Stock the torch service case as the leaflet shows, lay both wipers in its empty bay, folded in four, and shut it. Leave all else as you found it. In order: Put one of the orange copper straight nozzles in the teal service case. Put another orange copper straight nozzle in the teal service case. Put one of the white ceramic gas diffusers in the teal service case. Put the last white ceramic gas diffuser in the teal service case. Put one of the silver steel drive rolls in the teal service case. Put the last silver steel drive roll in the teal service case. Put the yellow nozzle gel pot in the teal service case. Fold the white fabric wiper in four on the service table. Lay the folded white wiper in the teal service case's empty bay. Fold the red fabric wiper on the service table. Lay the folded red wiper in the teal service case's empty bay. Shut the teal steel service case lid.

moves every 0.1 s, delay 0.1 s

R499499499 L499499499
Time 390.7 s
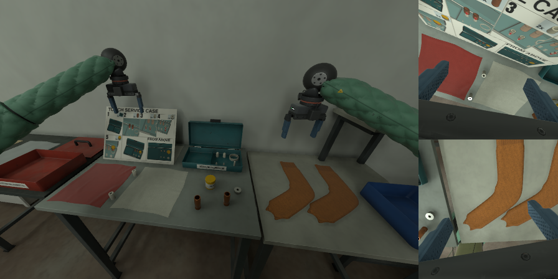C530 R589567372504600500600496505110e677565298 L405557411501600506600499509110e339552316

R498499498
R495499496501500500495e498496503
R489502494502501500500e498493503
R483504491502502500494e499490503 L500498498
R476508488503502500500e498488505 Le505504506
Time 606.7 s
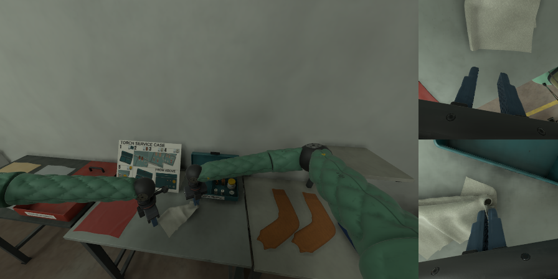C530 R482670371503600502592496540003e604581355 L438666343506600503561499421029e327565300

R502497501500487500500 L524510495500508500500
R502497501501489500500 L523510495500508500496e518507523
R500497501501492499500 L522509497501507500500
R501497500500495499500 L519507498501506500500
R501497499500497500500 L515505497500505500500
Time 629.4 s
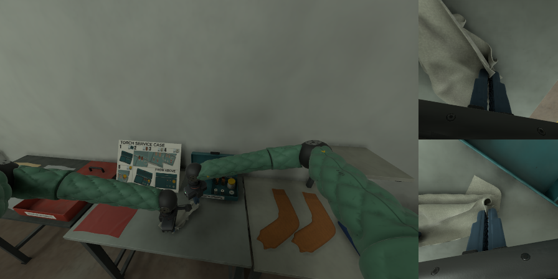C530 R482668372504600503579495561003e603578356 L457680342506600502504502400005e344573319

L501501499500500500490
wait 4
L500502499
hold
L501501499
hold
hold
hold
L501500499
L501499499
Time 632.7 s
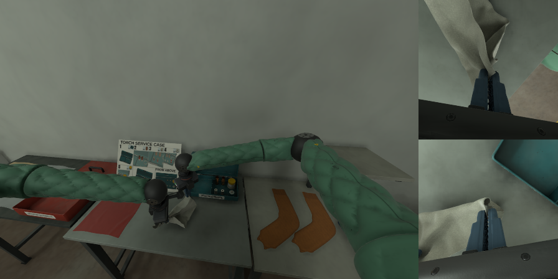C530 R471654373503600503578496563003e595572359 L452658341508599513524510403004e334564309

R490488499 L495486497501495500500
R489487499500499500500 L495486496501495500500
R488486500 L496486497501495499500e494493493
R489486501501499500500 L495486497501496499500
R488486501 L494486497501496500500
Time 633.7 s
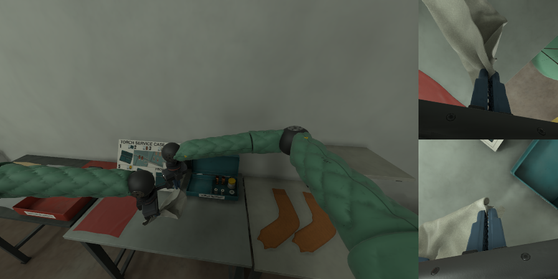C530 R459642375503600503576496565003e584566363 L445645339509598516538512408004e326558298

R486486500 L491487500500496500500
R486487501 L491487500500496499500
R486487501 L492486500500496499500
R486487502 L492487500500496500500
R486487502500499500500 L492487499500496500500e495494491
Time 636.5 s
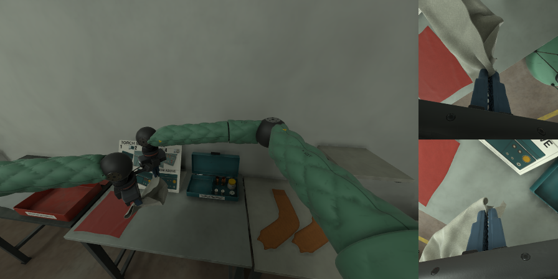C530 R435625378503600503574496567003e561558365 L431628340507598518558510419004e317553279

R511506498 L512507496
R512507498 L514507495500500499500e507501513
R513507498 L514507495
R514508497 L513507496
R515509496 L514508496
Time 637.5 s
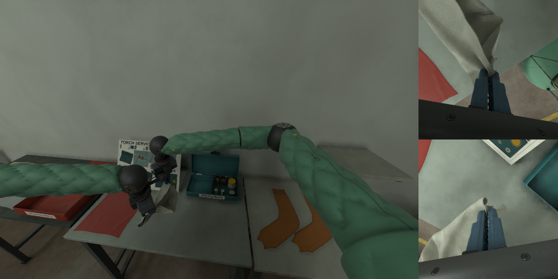C530 R447635376503600503573496568003e572563364 L443637337508598517558510419004e323555293

R515512496 L514512497
R514512496 L514512497
R513511497e506506499 L515511498
R514511498 L515511498
R515511498 L514511497
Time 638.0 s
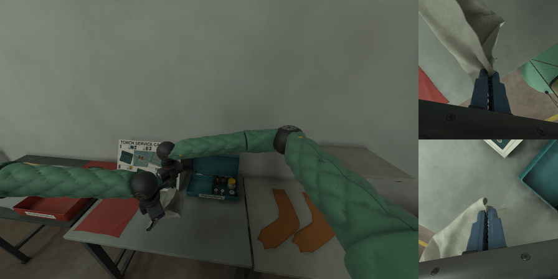C530 R453641375503600503573496568003e578566363 L450643336508598517558510419004e328559301

R515511497 L514511496e511505515
R515512496 L514513496
R515512497 L515512497
R515513497 L515513497
R514512498 L515512498
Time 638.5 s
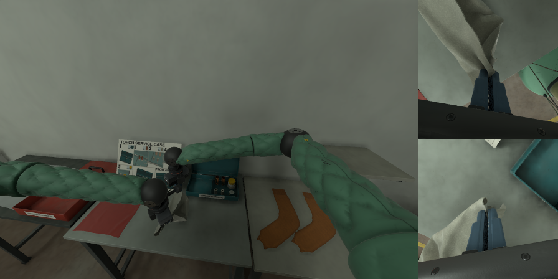C530 R461648374503600503573496568003e585569362 L457651335508598517558510419004e335562310

R514511498 L515512498
R514512498 L515512498
R514513496 L514513497
R514512496 L515512497
R514511497 L516511498
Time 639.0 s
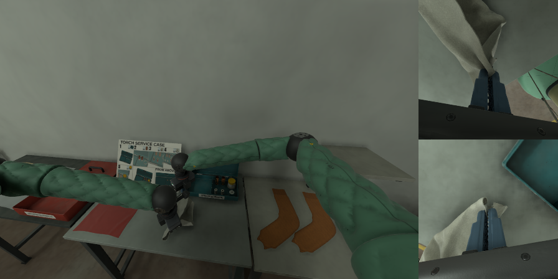C530 R468656373503600503573496568003e591572360 L464658334508598517558509419004e341568317

R514511498 L516511497
R515512498 L514512496
R516511497 L514511496
R516511496 L514511497e514508511
R515511496 L514511496
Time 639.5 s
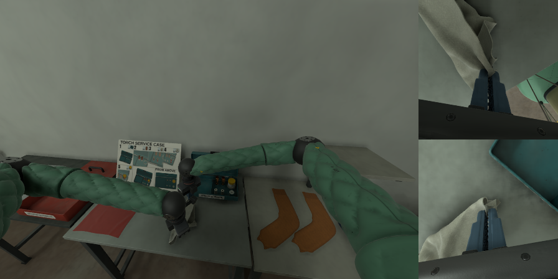C530 R475662372503600503573496568003e597575358 L471664333508598517558510419004e348574323

R515511497 L513511497
R514510498 L513511497
R513508498 L513509497
R514507498 L514508497
R515507498 L514507497
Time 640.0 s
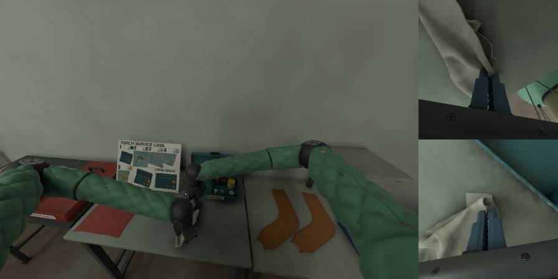C530 R482668371503600503573496568003e603579356 L477671332508598517558509419004e355580328

R515506498 L514507497
R513506497 L513506497
R512506497 L513505496
R511506497 L512505497e513505508
R510505498 L511505498
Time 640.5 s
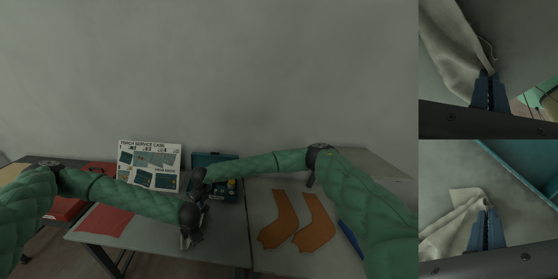C530 R489673370503600503573496568003e608580354 L485676330508598517558510419004e362585332

R508503499 L509503499
R505501499 L506501499
R503500499 L503501499
hold
R501499499 L501499498
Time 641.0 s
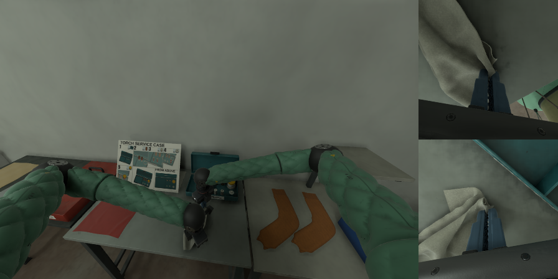C530 R492674370503600503573496568003e611581352 L488677330508598517558510419004e366586335

hold
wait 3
L500499499
R499499499 L499500499
hold
L500499499
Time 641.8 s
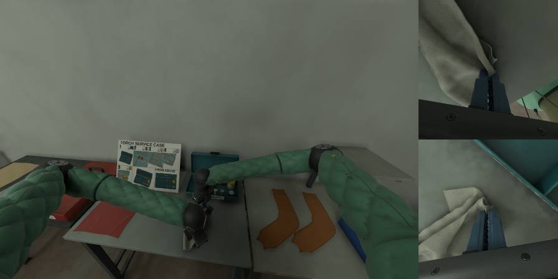C530 R492675370503600503573496568003e611581352 L488677330508598517558510419004e366586335

hold
hold
L501499499500500500526
hold
hold
hold
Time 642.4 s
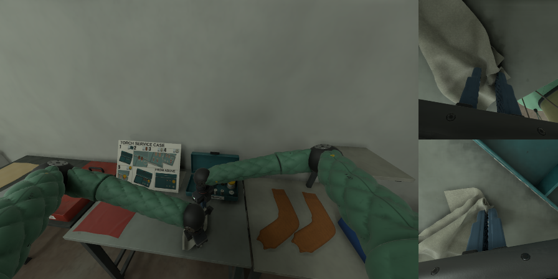C530 R492675370503600503573496568003e611581352 L488677330508598517558509419030e366586335

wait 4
L500498499501500500506
L500496499
L500493498500500500506
L501490497
L501487496500500500505
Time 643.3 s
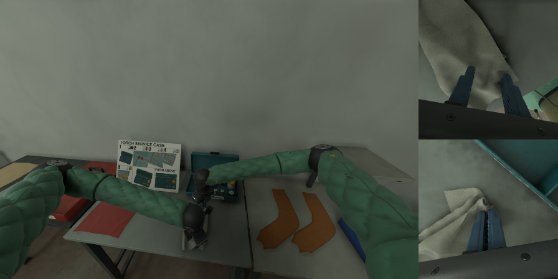C530 R492675370503600503573496568003e611581352 L488676330508598518558510419038e366586335

L501483496
L499481496500501501503
L496482496e496487500
L491486497499503501500
L486488499498505501500
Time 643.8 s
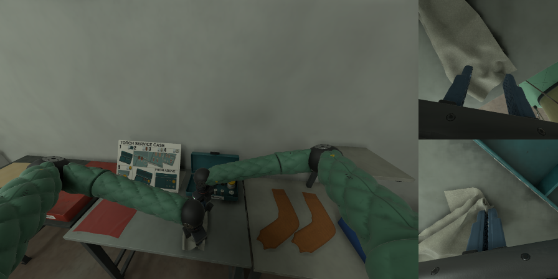C530 R492675370503600503573496568003e611581352 L487668329508598518557510418046e365581335

L482490501497505501500
L480490501497505501500
L481491501498506501500
L482491501498506501500e482486488
L482491501497506501500
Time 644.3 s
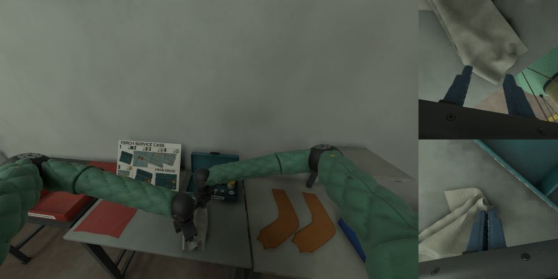C530 R492675370503600503573496568003e611581352 L478663329508599513549507413046e355574329

L481491500497506501500
L481491500498506501500
L482491501498506501500
L482490502498506501500
L482490501498505501500e486487487
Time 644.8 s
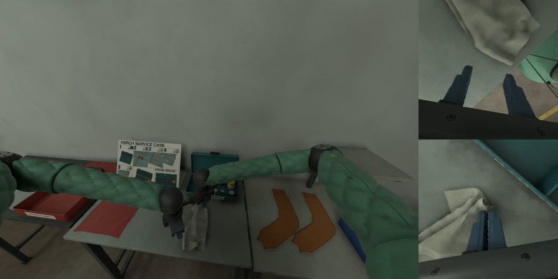C530 R492675370503600503573496568003e611581353 L467659330508599507538504408046e346568322

L482491500497505501500
L483491501497506501500
R501498499 L485491501498505501500
L488493500499504501500
L491495500499503501500
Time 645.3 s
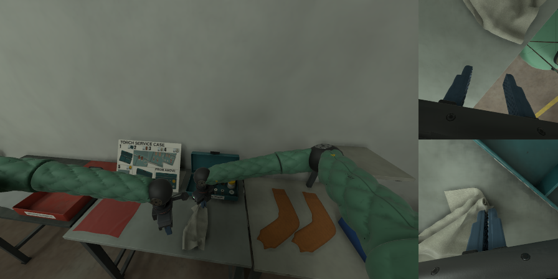C530 R492674370503600503573496568003e612581353 L458654331507600502529500404046e338561314

L495497499499502501500
L497498500
hold
L501498499
hold
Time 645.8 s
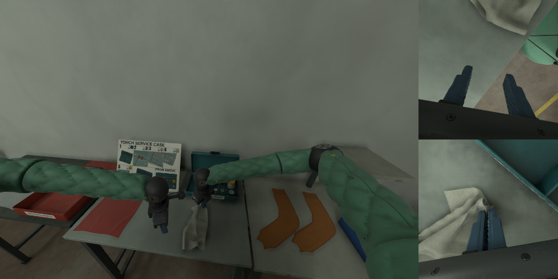C530 R492674370503600503573496568003e612581353 L455653331506600501526499403046e336560311

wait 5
R501497498
R501496498
R501494498
R501492497
R501490496
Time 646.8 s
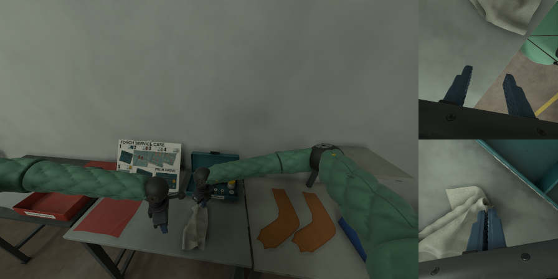C530 R492673370503600503573496568003e612580353 L455653331506600501526499403046e336560312

R501488495
R502485495
R502482494
R502481493e500489501
R502481493
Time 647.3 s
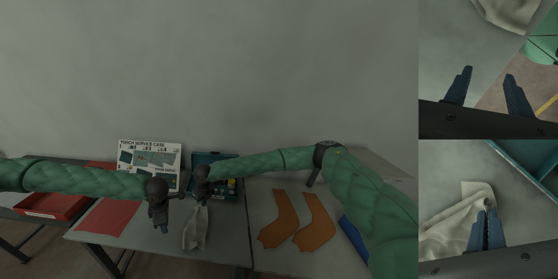C530 R492666368503600503573496568003e614577352 L455653331506600501526499403046e336560312

R502478494
R502477493
R502475494
R502476495
R503477494501500500500
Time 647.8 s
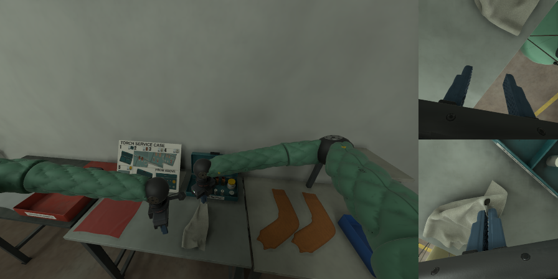C530 R493655365503600503573496568003e615571352 L455654331506600501526499403046e336561312

R503476494502500501500
R503476493503500503500
R503477492503500504500
R503478493504500503500
R503478494504500503500
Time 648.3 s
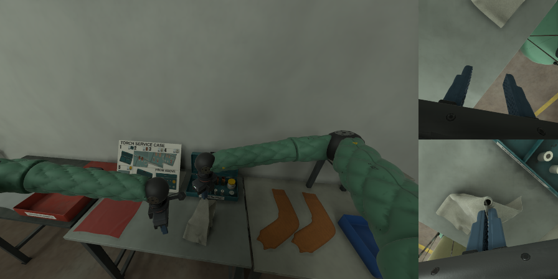C530 R494643362499600507574496567003e620566351 L455654331506600501526499403046e336561312

R503478493503500503500
R504479492503500504500
R504479491504500504500
R504479491504500503500
R505478492504500503500e510491495
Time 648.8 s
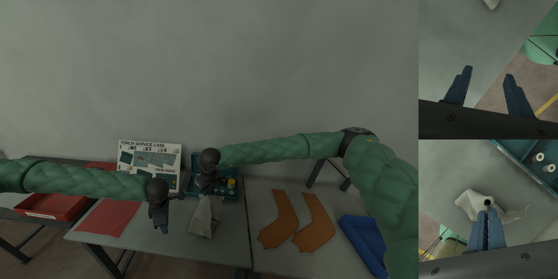C530 R495634359493599514574496567003e626561348 L455654331506600501526499403046e336561312

R505477492504500504500
R504477492503500504500
R503476493503499503500
R503477493504499503500
R502477494504500504500
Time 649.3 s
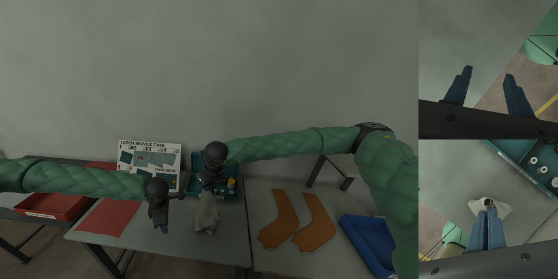C530 R497620355487597521574495567003e631555345 L455654331506600501526499403046e335560312

R502475494504500504500
R503474495504500504500e507489494
R503474495504500504500
R503477495504500504500
R503481496504500503500
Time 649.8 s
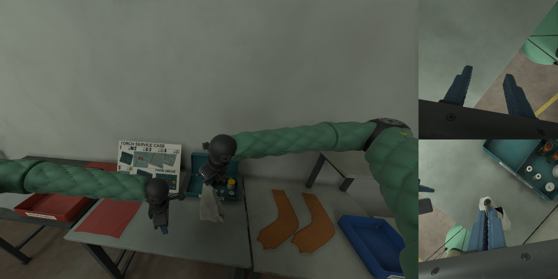C530 R498609352480594528574496567003e636550342 L455655331506600501526499403046e335561312

R503481497503500503500
R503483497503500503500
R502486497502500502500
R502488498502500502500
R502491498 L501499499
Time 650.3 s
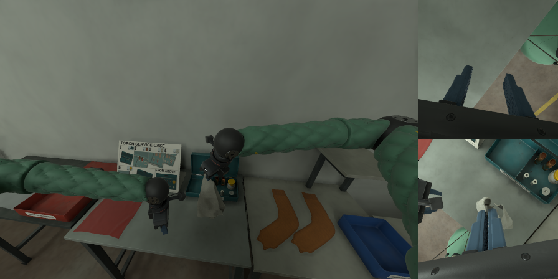C530 R499601351476591533575496567003e639548339 L454655331506600501526499403046e335561312

R502493498501500501500
hold
hold
hold
hold
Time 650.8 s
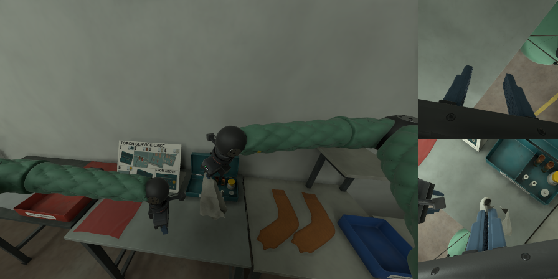C530 R499599351475591534575496566003e641547338 L455655331506600501526499403046e335561312

hold
hold
hold
hold
hold
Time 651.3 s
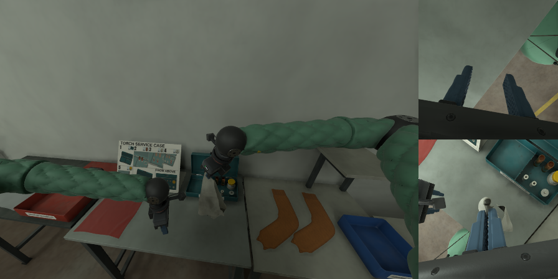C530 R499599351475591534575496566003e641547338 L455655331506600501526499403046e336561312

hold
hold
hold
hold
hold
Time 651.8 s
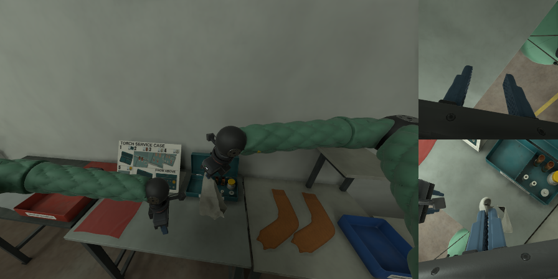C530 R499599351475591534575496566003e641547338 L455655331506600501526499403046e336561312

hold
hold
hold
hold
hold
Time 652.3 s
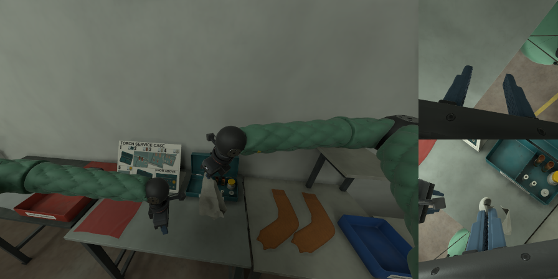C530 R499599351475591534575496566003e641547338 L455655331506600501526499403046e336561312

hold
hold
hold
hold
hold
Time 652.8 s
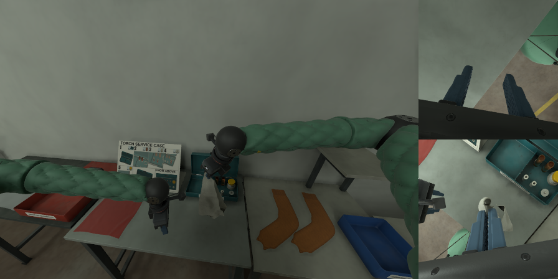C530 R499599351475591534575496566003e641547338 L455655331506600501526499403046e336561312

hold
hold
L501498499500500500494
R500499498500502501500
R501499498500504501500 L501498500500501499500
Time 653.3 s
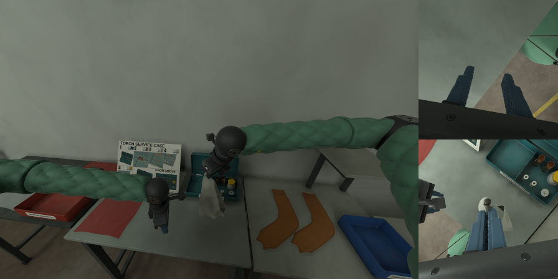C530 R499599351475591534575496566003e641547338 L455654331506600501526499403040e336561312

R501499499499505502500 L500498501500501498500
R500499499498506502500 L500498501501501498500
R500499499497508503500 L501498502501501497500
R500499499497510503500 L502498502501502497500
R501499499497511504500 L501499503500502496500
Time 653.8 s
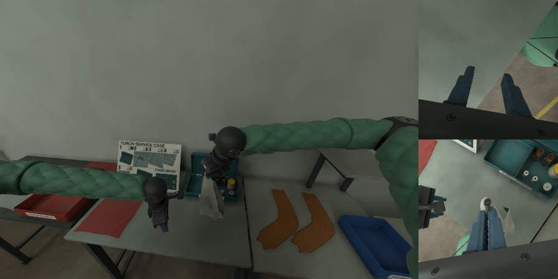C530 R499599351475591534581500559003e640548338 L455654332510600501524499403040e334561310

R501499498496513505500 L502499503500502495500
R501499498495514505500 L502498504501502495500
R501498498495515505500 L501496504501502495500
R501498498495516505500 L501496504501502495500
R501499498496516506500 L501497504501502494500
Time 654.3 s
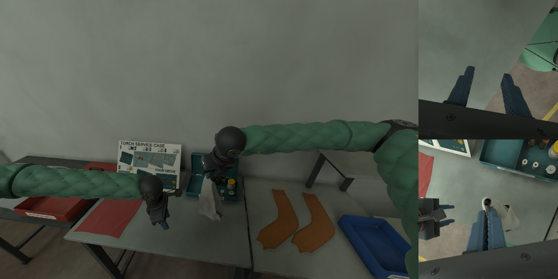C530 R499599351476591533592511537003e640550338 L455654335518598502520498402040e331562306

R500499499496516506500e500505500 L501497504501503494500
R501499500495516506500 L500497504501503494500e495501492
R500498500495516505500 L501497504501502495500
R501497499495516505500 L501496505501502495500
R501500498495515505500 L501499504501503495500
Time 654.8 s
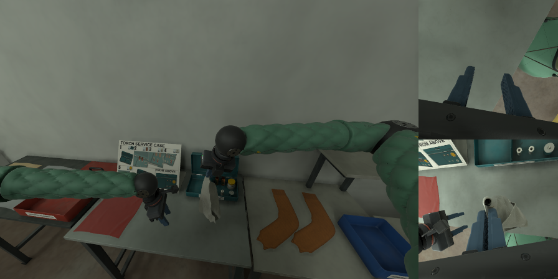C530 R500598352476592532597523507003e640551339 L456652338528596502516498401040e327562301

R501498499495515506500 L501497504501503494500
R501499498495516506500 L502497504501502494500
R501500498495516505500 L502498504500502494500
R501500498496516505500 L503498504500502494500
R501499499496516505500 L503497504500502494500
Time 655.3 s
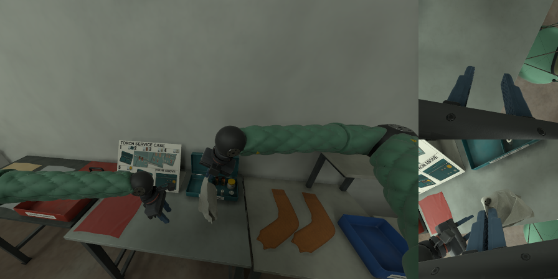C530 R500599351476592530592531477003e640554339 L456651340538593501511497401040e324563296

R501498499495516506500 L503497504501503495500
R501498499495516506500 L503497504501503495500
R502499498495516505500 L502498504500502495500
R502499498495516505500 L502498504500502494500
R501499499495516506500 L502497503500502494500
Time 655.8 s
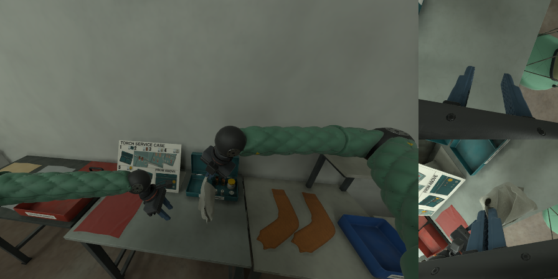C530 R500599351476593529576536446003e640557339 L457651343548588500506496400040e323565293

R501499499496515506500 L502497503501503494500
R501499499496516505500e500505501 L502497504501503495500
R501499499495516505500 L503497504500502495500e501503501
R501498499495516506500 L503497504500502494500
R501497499495516506500 L503497504500502494500
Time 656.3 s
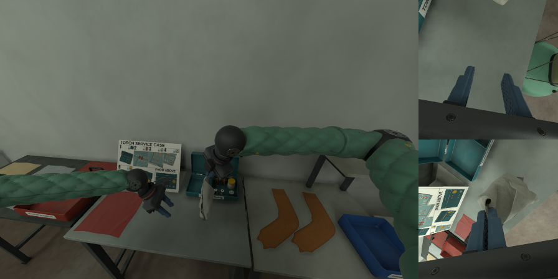C530 R500599351475593528553537424003e640560339 L458650346557582498501496400040e321567291

R501501498495515505500 L503500503500502495500
R501498499495516505500 L504496505500502494500
R501498499495516505500 L503497504500502494500
R501498498495516506500 L503498503499502494500
R501499498496515506500 L504497503500502495500
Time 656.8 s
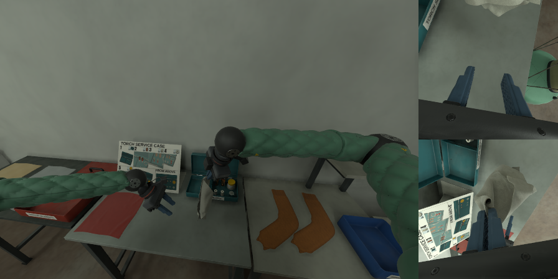C530 R501600351474593527525533409003e639563340 L460650348565576495497496400040e321569289

R501499498496516506500 L505497504500502495500
R501499499495516505500 L505498503500503494500
R501499499495516505500 L504498503499503494500
R501499499496515505500 L503498504500502495500e503505505
R501499498496514505500 L503498504500501495500
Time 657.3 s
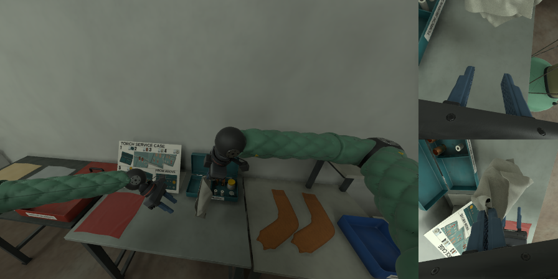C530 R501600351473593527497527404003e639567340 L461649350571570491492496400040e321572289

R501499498496512504500 L503498503500501496500
R501498499497510504500 L502498502499501496500
R500499499498508503500e500502500 L502499501500502497500
R501499498498507502500 L501499501500501498500
R501498498498506502500 L501498500500501498500
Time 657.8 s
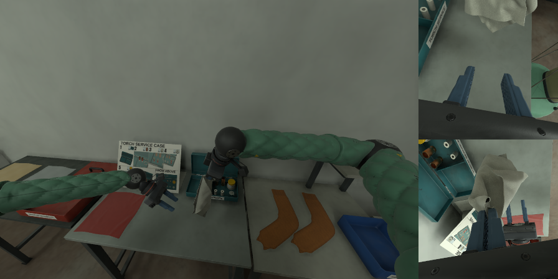C530 R500600350472592527474519405003e639569340 L462649352576564489489496401040e321574289

R501499499499504502500 L501499499
R501498499499502501500 L501498500
hold
hold
R501499499
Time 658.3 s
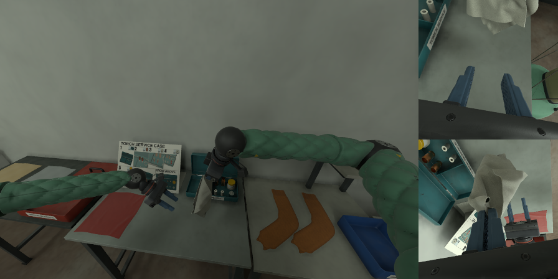C530 R501600350471592526469517406003e639569340 L462649352577563488488496401040e321575289

hold
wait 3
R502499498
hold
hold
hold
